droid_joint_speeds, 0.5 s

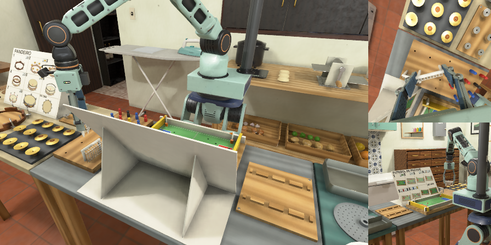R joints 17 49 -24 75 21 60 8, 545 -307 942, 0 0 -100, -78 -62 0, 76. Torso joints 379. Base. Camera 960 274 1296, -79 -36 -50, -42 91 1

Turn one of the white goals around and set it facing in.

[0.04, -0.21, 0.16, 0.35, -0.15, -0.19, -0.66, 0.52, 0.000, 0.000, 0.000, 0.000]
